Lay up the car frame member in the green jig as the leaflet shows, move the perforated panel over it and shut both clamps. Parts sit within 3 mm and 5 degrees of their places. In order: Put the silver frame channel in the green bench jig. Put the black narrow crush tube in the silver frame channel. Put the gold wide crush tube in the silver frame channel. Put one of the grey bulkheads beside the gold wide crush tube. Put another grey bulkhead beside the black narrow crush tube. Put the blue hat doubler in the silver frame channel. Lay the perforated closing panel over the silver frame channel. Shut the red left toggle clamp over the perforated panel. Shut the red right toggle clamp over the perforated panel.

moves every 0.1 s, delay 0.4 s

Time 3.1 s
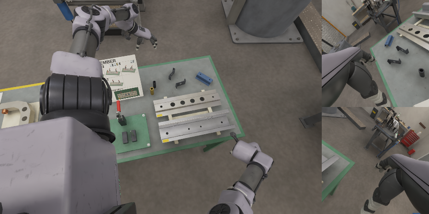C565 R607701285500600500598500521096t515488623i526605624m505606625r484606622l460602603e541607225 L477676437500600500402500479096t515512623i526395624m505394625r484394622l460398603e441584368 E578566

hold
E492500
E472499
E441499
E408498
E378497
E356497
E343497
E341497
E350497
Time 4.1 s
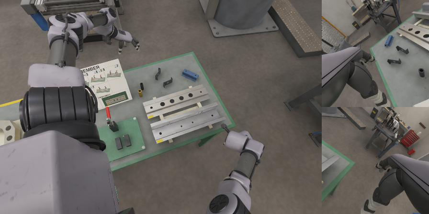C565 R600701299500600500594500534096t515488623i526605624m505606625r484606622l460602603e543607230 L450676432500600500406500466096t515512623i526395624m505394625r484394622l460398603e424585359 E564565

E368497
E395498
E429498
hold
hold
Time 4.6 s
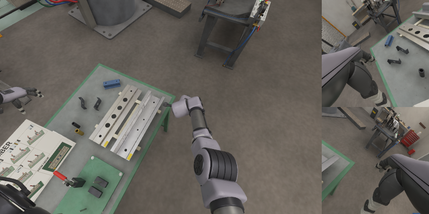C565 R529705348500600500545500589096t515488623i526605624m505606625r484606622l460602603e535611259 L329680342500600500455500411096t515512623i526395624m505394625r484394622l460398603e360589270 E518564

hold
hold
hold
hold
hold
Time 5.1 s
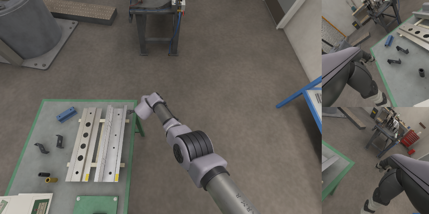C564 R478704347500600500501500600096t515488623i526605624m505606625r484606622l460602603e523610269 L301679252500600500499500400096t515512623i526395624m505394625r484394622l460398603e361588202 E500564

hold
R501500503502501501500
R504501507505502503500
R506502512508503505500
R509502516511503507500
R510503518513503509500
R511501520516502511500e510522488
R513502517517501514500e512524487
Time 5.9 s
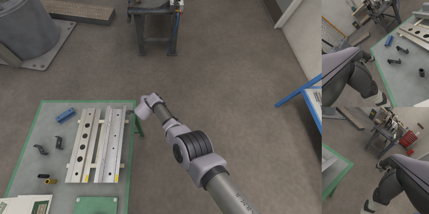C564 R478704348497600505502495600096t515488623i526605624m505606625r484606622l460602603e524611269 L301679250500600500500500400096t515512623i526395624m505394625r484394622l460398603e361588201 E500564

R514501514518499517500e514524486
R514499510517496518500e515525484
R514495506516492516500e515525482
R516490504514490512500e513523481
R519487502512489508500e511521481
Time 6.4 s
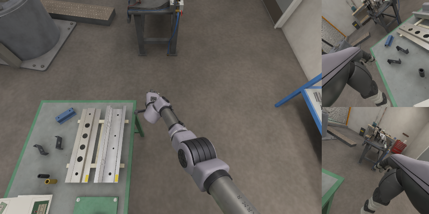C564 R483705359478593531509471595096t515488623i526605624m505606625r484606622l460602603e529620264 L301679250500600500500500400096t515512623i526395624m505394625r484394622l460398603e361588201 E500564

R520488499509488504500e511520481
R522492494506487501500e511519481
R526495489502486499500
R530499485497487497500
R534503481493489495500
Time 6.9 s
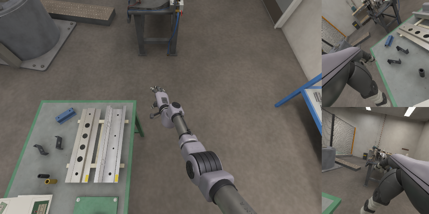C564 R490701363453575546502449586096t515488623i526605624m505606625r484606622l460602603e535632256 L301679250500600500500500400096t515512623i526395624m505394625r484394622l460398603e361589201 E500564

R537506479490493492500
R541507478487496490500
R545507478486499489500
R547505478486503488500
R549503478486506487500
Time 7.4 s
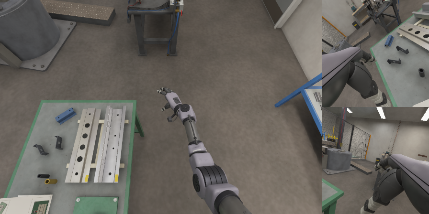C564 R505700355447579532481452586096t515488623i526605624m505606625r484606622l460602603e541641245 L301679250500600500500500400096t515512623i526395624m505394625r484394622l460398603e361588201 E500564

R547501479486508487500
R545498481488510488500
R540496483490511489500
R535495484492510490500
R529495487494509492500
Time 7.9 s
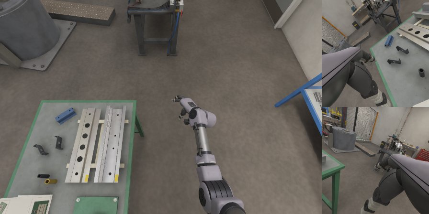C564 R529703342466593511477480595096t515488623i526605624m505606625r484606622l460602603e547647235 L301679250500600500500500400096t515512623i526395624m505394625r484394622l460398603e361589201 E500564

R522495491496508494500
R515496494497505496500
R508498497498503498500
R503500499499501499500
hold
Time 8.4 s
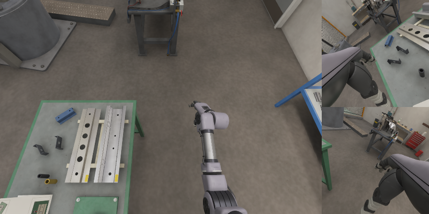C564 R549701333483599501493498600096t515488623i526605624m505606625r484606622l460602603e549649229 L301679250500600500500500400096t515512623i526395624m505394625r484394622l460398603e361589201 E500564

hold
hold
L503500505500501500500
L505499511499503500500
L508499517499504499500
L512500522500504499500
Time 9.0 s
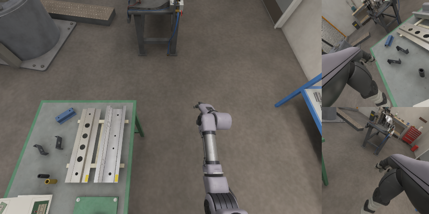C564 R552700332486599499497500600096t515488623i526605624m505606625r484606622l460602603e550649229 L301679250500600500500500400096t515512623i526395624m505394625r484394622l460398603e361588201 E500564

L516500528501505499500
L519500532501506499500
L522500533500508499500
L526501532499510500500
L529502527497511501500
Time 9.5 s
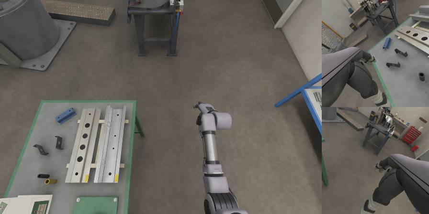C564 R552700332486599499496500600096t515488623i526605624m505606625r484606622l460602603e550649229 L305679258501600499494499400096t515512623i526395624m505394625r484394622l460398603e361590202 E500564

L532503523496512501500
L535504520495514502500
L537505518495514503500
L538505515495514503500
L539505513496513503500
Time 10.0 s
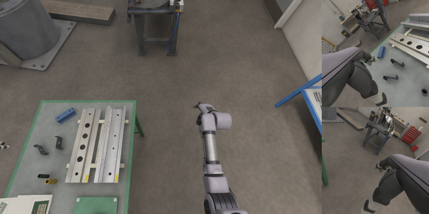C564 R552700332486599499496500600096t515488623i526605624m505606625r484606622l460602603e550649229 L318680274501600496478497403096t515512623i526395624m505394625r484394622l460398603e362594204 E500564

L540506511497513504500
L540506509497512504500
L540506508498511504500
L539506508499509503500
L540506507500508503500
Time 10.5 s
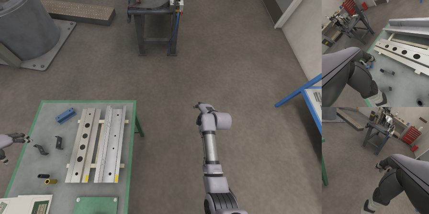C564 R552700332486599499496500600096t515488623i526605624m505606625r484606622l460602603e550649229 L337682282494599488455487412096t515512623i526395624m505394625r484394622l460398603e364599203 E500564

L540506507501506502500
L539506506502505502500
L540507506503503501500
L540507506504501501500
L539506506505500500500
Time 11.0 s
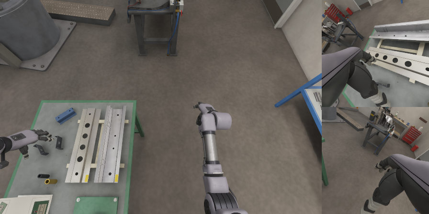C564 R552700332486599499496500600096t515488623i526605624m505606625r484606622l460602603e550649229 L358685286484598488441481421096t515512623i526395624m505394625r484394622l460398603e368607200 E500564

L539506506505499499500
L539507506505497498500
L538507507505495497500
L538506507505493497500
L538506507505492496500
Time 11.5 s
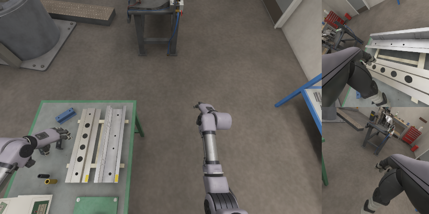C564 R552700332486599499496500600096t515488623i526605624m505606625r484606622l460602603e550649229 L378688290482598495439485422096t515512623i526395624m505394625r484394622l460398603e377620196 E500564

L539506507505491495500
L538506507504490495500
L538506507504488494500
L539506507503487494500
L538507506502487494500
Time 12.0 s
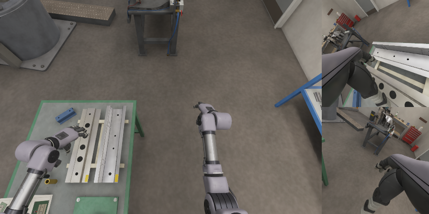C564 R552700332486599499496500600096t515488623i526605624m505606625r484606622l460602603e550649229 L399692293488599502448496415096t515512623i526395624m505394625r484394622l460398603e394636192 E500564

L538507506501487493500
L539507507500486493500
L539506508499486493500
L539506508499487493500
L536505506498488494500
